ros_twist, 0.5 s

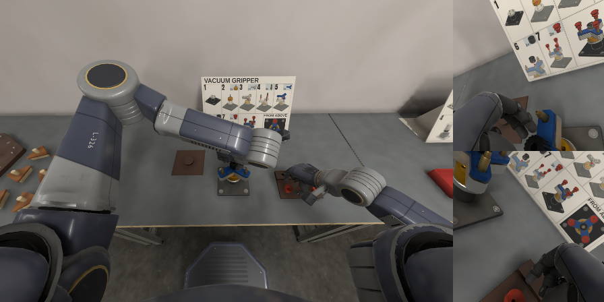R 354 -244 65, 0 0 -100, 92 39 0, 27, tips 15 18 124, 15 76 126, 6 44 74, -10 40 66, -22 39 59. L 403 -27 146, 0 0 -100, -86 -51 0, 35, tips 15 -22 124, 23 -71 125, 7 -72 125, -10 -40 66, -21 -39 59. Base. Head 0 52. Camera 108 -1 590, 61 0 -79, 0 -100 0

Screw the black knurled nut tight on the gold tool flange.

right_twist: {linear: {x: 0.000, y: -0.001, z: 0.000}, angular: {x: 0.00, y: 0.00, z: 0.00}}
right_gripper: {position: 0.027}
right_thumb: {thumb_x: 0.000, thumb_y: 0.000, thumb_z: 0.000}
right_index: {index_x: 0.000, index_y: 0.000, index_z: 0.000}
right_middle: {middle_x: 0.000, middle_y: 0.000, middle_z: 0.000}
right_ring: {ring_x: 0.000, ring_y: 0.000, ring_z: 0.000}
right_little: {little_x: 0.000, little_y: 0.000, little_z: 0.000}
left_twist: {linear: {x: -0.002, y: 0.001, z: -0.011}, angular: {x: 0.00, y: 0.00, z: -0.05}}
left_gripper: {position: 0.012}
left_thumb: {thumb_x: 0.002, thumb_y: -0.015, thumb_z: 0.000}
left_index: {index_x: 0.000, index_y: 0.013, index_z: 0.000}
left_middle: {middle_x: 0.000, middle_y: 0.015, middle_z: 0.000}
left_ring: {ring_x: 0.000, ring_y: 0.000, ring_z: 0.000}
left_little: {little_x: 0.000, little_y: 0.000, little_z: 0.000}
cmd_vel: {linear: {x: 0.000, y: 0.000}, angular: {z: 0.000}}
head: {pan: 0.00, tilt: 0.00}
